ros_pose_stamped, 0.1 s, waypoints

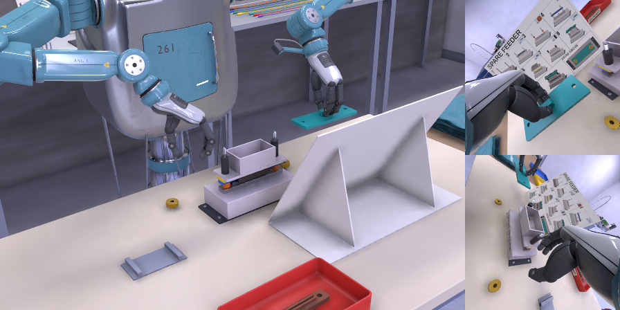R 387 -139 156, 1 -1 -100, 66 75 0, 44, tips 15 17 125, 24 76 125, 7 77 125. L 400 242 162, 0 0 -100, -100 1 0, 9, tips 15 -33 124, 23 -57 125, 6 -57 125. Base. Camera 1405 -694 713, -75 49 -44, 56 83 -3
right_pose: {position: {x: 0.3874, y: -0.1386, z: 0.1558}, orientation: {x: 0.355, y: 0.935, z: -0.002, w: 0.004}}
right_gripper: {position: 0.0442}
right_thumb: {thumb_x: 0.0152, thumb_y: 0.0171, thumb_z: 0.1246}
right_index: {index_x: 0.0239, index_y: 0.0761, index_z: 0.1255}
right_middle: {middle_x: 0.0068, middle_y: 0.0766, middle_z: 0.1250}
left_pose: {position: {x: 0.4003, y: 0.2425, z: 0.1618}, orientation: {x: -0.705, y: 0.709, z: 0.002, w: 0.001}}
left_gripper: {position: 0.0090}
left_thumb: {thumb_x: 0.0152, thumb_y: -0.0332, thumb_z: 0.1239}
left_index: {index_x: 0.0232, index_y: -0.0572, index_z: 0.1253}
left_middle: {middle_x: 0.0065, middle_y: -0.0570, middle_z: 0.1254}
base: {forward: 0.0000, left: 0.0000, turn_left: 0.000}

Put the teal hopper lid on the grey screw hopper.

right_pose: {position: {x: 0.3772, y: -0.1443, z: 0.1415}, orientation: {x: 0.255, y: 0.967, z: 0.002, w: 0.000}}
right_thumb: {thumb_x: 0.0153, thumb_y: 0.0172, thumb_z: 0.1246}
right_index: {index_x: 0.0239, index_y: 0.0768, index_z: 0.1254}
right_middle: {middle_x: 0.0069, middle_y: 0.0767, middle_z: 0.1250}
left_pose: {position: {x: 0.4048, y: 0.2183, z: 0.1771}, orientation: {x: -0.710, y: 0.704, z: 0.003, w: 0.000}}
left_gripper: {position: 0.0000}
left_thumb: {thumb_x: 0.0164, thumb_y: -0.0475, thumb_z: 0.1186}
left_index: {index_x: 0.0219, index_y: -0.0494, index_z: 0.1225}
left_middle: {middle_x: 0.0059, middle_y: -0.0494, middle_z: 0.1213}
base: {forward: -0.0002, left: 0.0000, turn_left: -0.001}
